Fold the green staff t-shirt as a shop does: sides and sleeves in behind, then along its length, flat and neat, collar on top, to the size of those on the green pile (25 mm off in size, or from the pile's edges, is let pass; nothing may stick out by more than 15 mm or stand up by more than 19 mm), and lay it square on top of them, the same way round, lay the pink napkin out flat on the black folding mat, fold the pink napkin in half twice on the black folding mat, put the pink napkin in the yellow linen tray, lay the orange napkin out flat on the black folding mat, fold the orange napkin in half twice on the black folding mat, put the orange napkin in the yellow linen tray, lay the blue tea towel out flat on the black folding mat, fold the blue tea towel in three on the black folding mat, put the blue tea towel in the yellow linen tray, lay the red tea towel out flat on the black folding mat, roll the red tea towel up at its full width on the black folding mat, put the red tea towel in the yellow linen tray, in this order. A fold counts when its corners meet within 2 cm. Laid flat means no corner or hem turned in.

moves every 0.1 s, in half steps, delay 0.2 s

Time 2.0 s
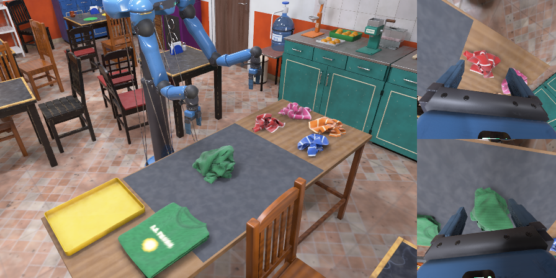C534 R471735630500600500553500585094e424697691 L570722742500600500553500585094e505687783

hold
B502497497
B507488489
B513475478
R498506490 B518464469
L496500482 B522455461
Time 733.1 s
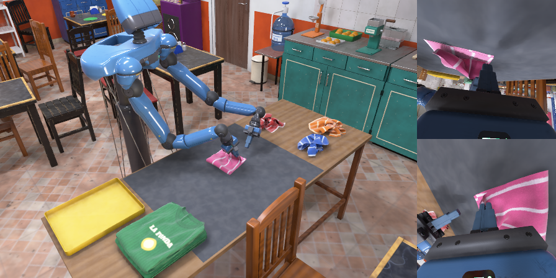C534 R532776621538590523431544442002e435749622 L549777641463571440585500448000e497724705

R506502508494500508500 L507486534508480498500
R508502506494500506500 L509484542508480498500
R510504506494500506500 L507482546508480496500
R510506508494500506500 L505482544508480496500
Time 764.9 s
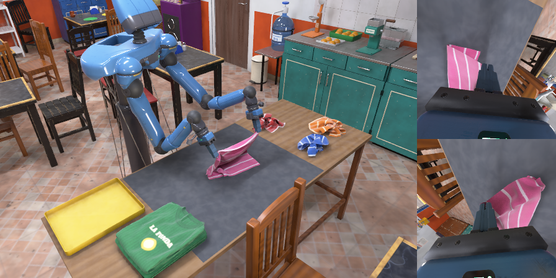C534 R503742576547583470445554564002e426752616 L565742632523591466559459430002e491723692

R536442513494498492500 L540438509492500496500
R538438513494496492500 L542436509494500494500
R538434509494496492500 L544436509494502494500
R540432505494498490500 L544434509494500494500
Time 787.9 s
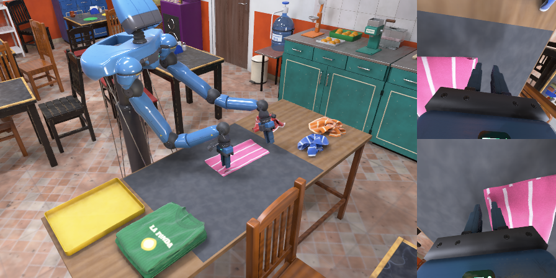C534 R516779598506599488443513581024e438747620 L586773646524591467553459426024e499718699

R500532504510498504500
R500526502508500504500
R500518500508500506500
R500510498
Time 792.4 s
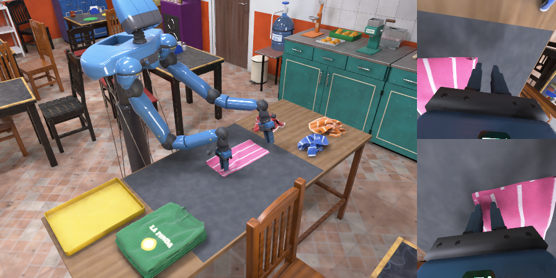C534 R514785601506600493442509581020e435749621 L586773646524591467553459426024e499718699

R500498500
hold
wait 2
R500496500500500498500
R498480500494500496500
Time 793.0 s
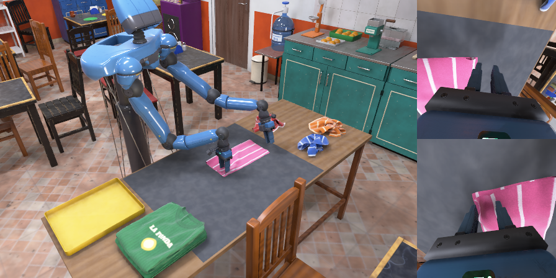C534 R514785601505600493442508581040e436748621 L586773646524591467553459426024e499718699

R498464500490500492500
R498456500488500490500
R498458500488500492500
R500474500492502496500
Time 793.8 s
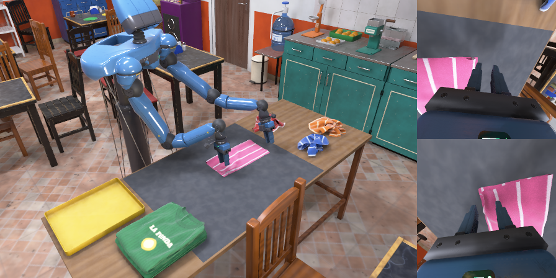C534 R514775601512598483444520580040e434749623 L586773646524591467553459426024e499718699

R494500494500474502500 L478496498496480512506
R490500490500470502500 L464496493496478514500
R486500484500470504506 L452496489496478514500
R482500480500470504500 L440496485496478512500
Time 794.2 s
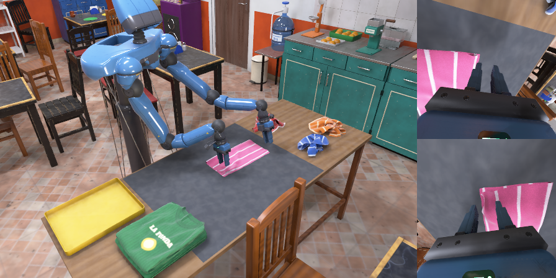C534 R513776600513598485434520573040e433749622 L583773646522592467562461432024e498719699

R480500478502470504500 L430494479496478512511
R478500474502470504500 L424494477496476514500
R478500470500470504500 L422492477496476516505
R478500472500470504500 L420492475496478516500
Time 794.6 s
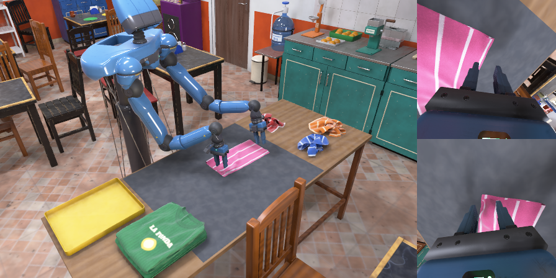C534 R509776595513599489418517555046e431750620 L569771642518593468576466445035e490728699

R478500474500470502500 L420494471496478514500
R478500476500470502500 L422498471496478514500
R480502480500472504500 L424498473496478514500
R482502482500476504500 L428502473498480512500
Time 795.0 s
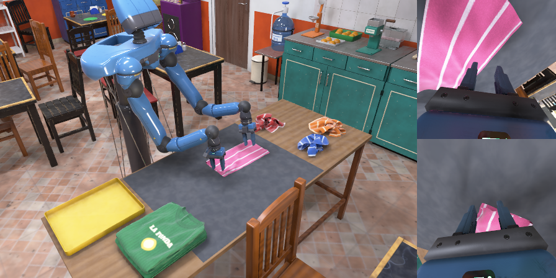C534 R504776589513599492407515535046e428751618 L551770637514594468588473461040e480736699

R484504482500482502500 L428504471500480508500
R484506482500484502500 L427506465500482506500
R484506480500482502500 L423510461500482506505
R482506480498482502500 L421512459500482506500
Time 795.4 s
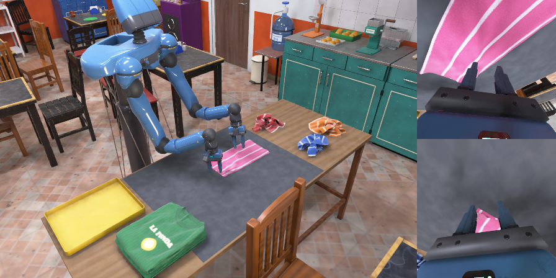C534 R501777585512599494403513518046e426752616 L535771631513594469595479476040e471742698

R482508482498484502503 L421512459500480506500
R484508484500484502500 L417514457500480508500
R486508484500484502500 L417516455500482506500
R486510482500484502500 L419516455500482506500
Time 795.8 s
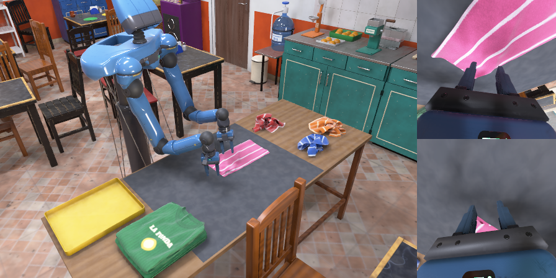C534 R497779581511599495401511505046e424752615 L517773622513595471598484491045e462745696

R486512482500482502506 L421514455500482506505
R488512484500482502500 L425514459500482506500
R488510486498484502500 L429514461500480506504
R490508488498484502500 L435516465500480508500
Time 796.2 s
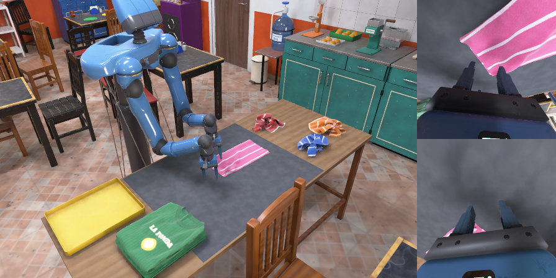C534 R494781577510599497401510492054e423753614 L499777612513595473599488505050e454747693

R490508490500482504500 L442516469500482508500
R492506492500482504500 L450512473500482506500
R494504492500484502500 L460508477500482506500
R496502494500484502500 L472506486500482506500
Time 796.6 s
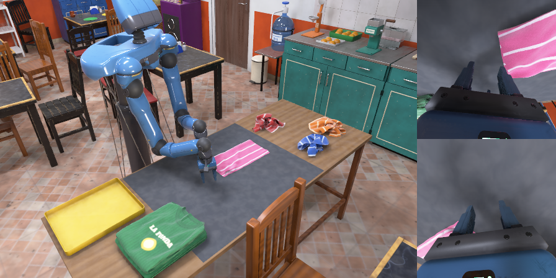C534 R491783574508600498403507478054e422753613 L485780604512596475598493520054e449747690

R498502498500484502500 L482502492500482506500
R498500500500490500500 L492500496500488504500
L498500498
hold
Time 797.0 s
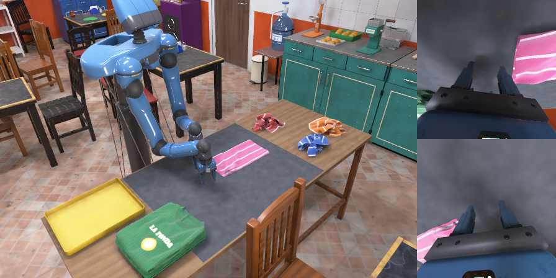C534 R491784573507600499406506467054e422753613 L480781601511597477594497533054e446746688

hold
B500500501
B498497510
B495493525
B492488542
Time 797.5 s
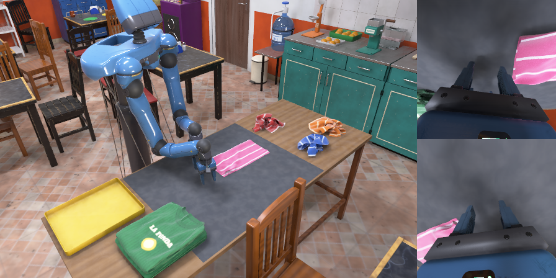C534 R491784574507600499406507466054e422753613 L480782602511597477594497534054e446746687

B491484554
B489482561
B489483562
B490484557
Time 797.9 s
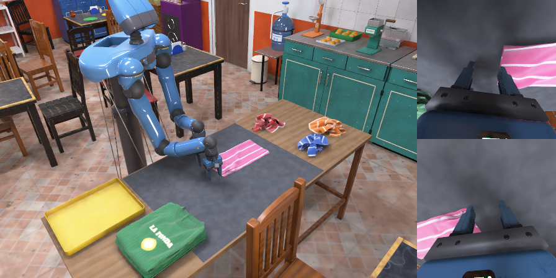C534 R501784584508600500412507454054e426753613 L486781610514597478588497547054e442746690

B493487545
B495492531
B498497514
hold
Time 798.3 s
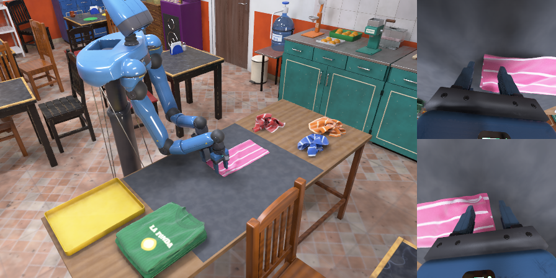C534 R510784597508600501420507440054e432753614 L491781621518597481580497560054e434746693

hold
hold
hold
R496514498502500506500 L502516492502502500500
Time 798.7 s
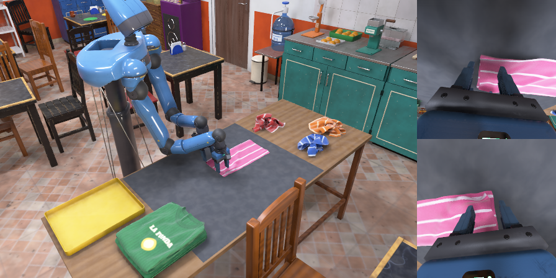C534 R511784598507600501421506439054e433753615 L492782622518597481579497561054e433746693

R492526498502500510500 L504530486502502502500
R496526500 L504530492
R500520500500502502500 L502522498
R500516500 L500516500
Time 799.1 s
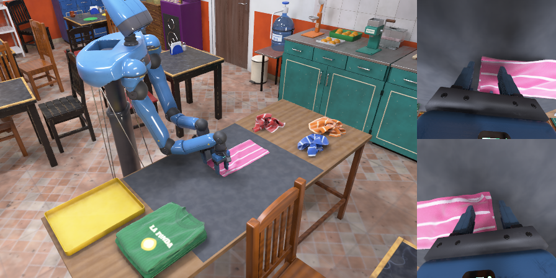C534 R509787598503600502420504439054e433752614 L492786620517597482580497560054e434745692

R500514500500500500500 L500512500
R498512500 L500512500502500500500
R498510498 L500510500
R500510500 L498508500
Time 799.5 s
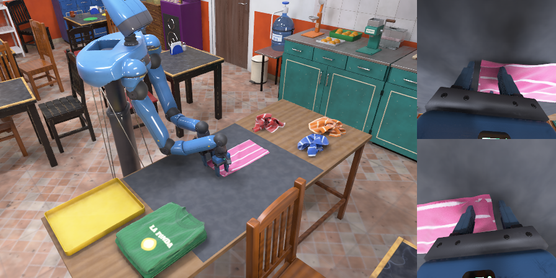C534 R510791598503600502420503440054e433753615 L492789620517597482580497560054e434745692

R500512500
L500508500
R500512500500500500494 L500508500500500502495
hold
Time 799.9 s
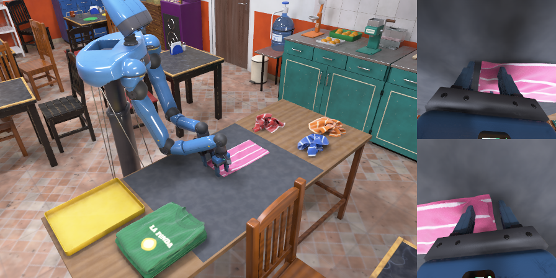C534 R510791598503600502420503440054e433753615 L492790620517597483580496560054e434745692

hold
R500512500502500500504 L500508500500500502505
hold
R500512500500500500514 L502506500
R500512500500500500494 L502506500500500500494
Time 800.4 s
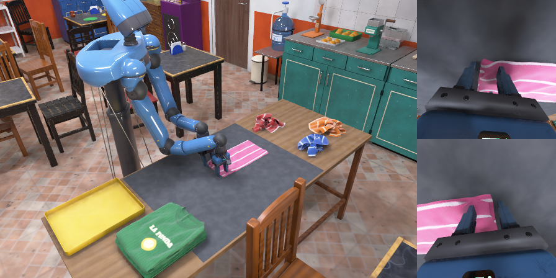C534 R509791598503600502420503440049e433753615 L492790620517597483580497560049e434745692

R498512498 L504506502
R498512498502500500476 L504506502500500500495
R500510500 L504506502
R506510504502500498474 L504506502500500500492
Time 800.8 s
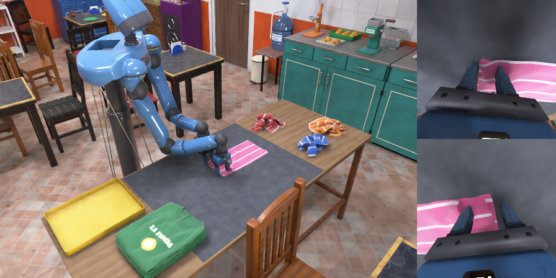C534 R510791599503600501420503440062e433753615 L493790620518597483580496560039e434745692

R508510506502500498500 L506506504500500500495
R506510504502500500490 L508506506502500500495
R508510506502500500490 L508506504
R506510506502500500493 L508506506502500500490
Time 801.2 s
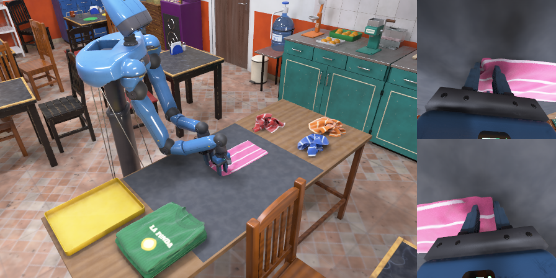C534 R510791598504600502420505440027e433753615 L493790620518597483580496560030e434745692

R504510504502500500500 L508506506
R506510504502500500492 L508506506502500498482
R508510506 L506506506
R508510506502500500493 L506508506502500500493
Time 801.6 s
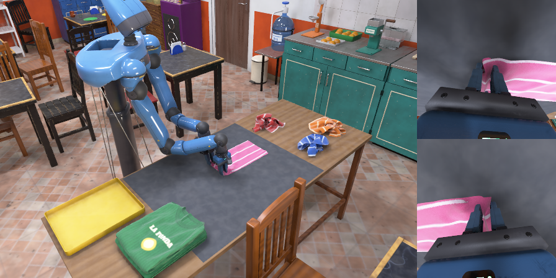C534 R512791599505600503420506440017e434752615 L494790621519597484580495560017e434745692

R506510504 L508508508
R506512504502500500493 L506508506502500500495
R508512506502500500493 L506510506
R506512506500500500494 L506510506502500500500
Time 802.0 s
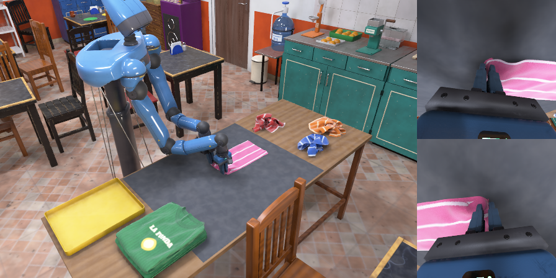C534 R513791600506600504420507440013e434752615 L496790622519597484580494560006e435745693

R504512504500500500494
R502512502502500500494
hold
hold
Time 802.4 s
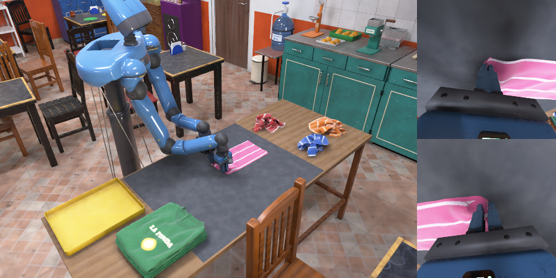C534 R513791601507600504420508440013e434752615 L496790622520597484580493560003e435745693

hold
R504504504500500498500 L506502504500498500500
R506494504498500496500 L508492506498500500500
R508480504498500494500 L508476508496500500500
R508466506498500494500 L506464508494500498500
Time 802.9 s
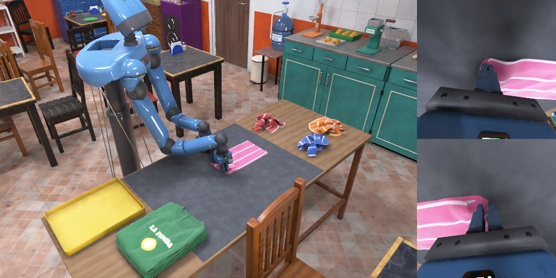C534 R514791601508600504420509440012e434752615 L497789623520597484580493560002e435745693

R508458506498500494500 L504458506494500498500
R508458506498500494500 L504460506496500500500
R508468504498500494500 L506470504496500500500
R506478502498502494500 L504480504496500500500
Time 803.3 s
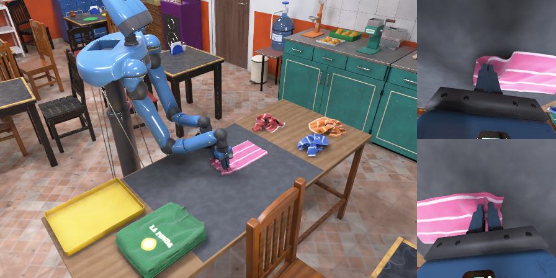C534 R516783603513599503421512440012e434752615 L498782624521596480580495560002e435746694

R502490502498502496500
hold
R500500500
hold
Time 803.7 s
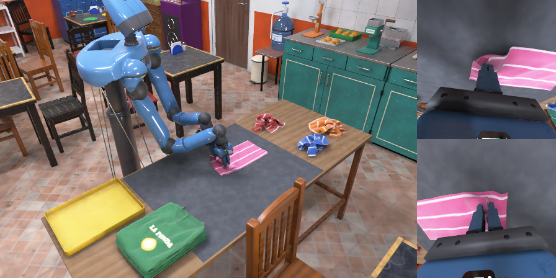C534 R517779603516599502421514441012e435752616 L499778625521595478580496560002e436746695

hold
R500506498500498502500 L498506500
R498512498500498506500 L496514498504500500500
R496518496500500506500 L494524496506500500500
R494522496500500506500 L492528494506500502500
